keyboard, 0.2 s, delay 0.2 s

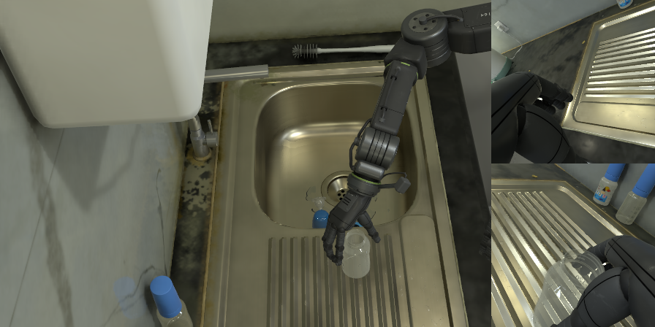R 72 1194 770, 16 92 -35, -87 -4 -49, 79, tips 13 -7 104, 18 85 105, 3 85 105, -11 85 102, -24 85 87. L 297 996 656, 0 100 0, 73 0 68, 81, tips 13 10 103, 18 -89 104, 3 -90 105, -11 -90 102, -24 -88 86. Camera 1414, -9 76 64, 99 12 0

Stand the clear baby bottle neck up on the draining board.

R> a6 r27 w12
